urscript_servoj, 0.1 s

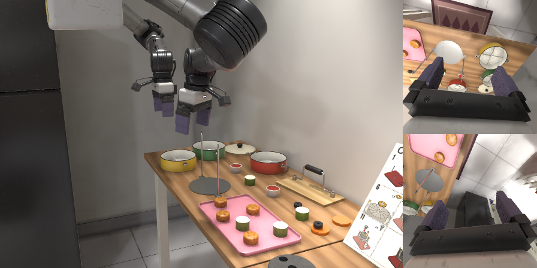R joints 44 57 -92 134 49 -74 -46, 250 -204 305, -8 11 -99, -80 -60 0, 94. L joints 57 36 -110 128 44 -79 101, 261 119 280, 0 0 -100, 0 100 0, 94. Torso joints 622. Base. Camera -104 -1141 562, 36 89 -27, 93 -38 -1
servoj([0.7737, 1.0019, -1.6043, 2.3471, 0.8631, -1.2975, -0.8020]) # right
rq_move(0) # right
servoj([0.9951, 0.6330, -1.9132, 2.2364, 0.7673, -1.3809, 1.7699]) # left
rq_move(0) # left
set_torso([0.622])
set_base([0.000, 0.000, 0.0000])

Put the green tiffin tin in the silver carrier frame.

servoj([0.7740, 1.0027, -1.6044, 2.3474, 0.8643, -1.2977, -0.8027]) # right
servoj([0.9949, 0.6322, -1.9129, 2.2361, 0.7682, -1.3807, 1.7700]) # left
set_base([0.062, -0.001, 0.0000])
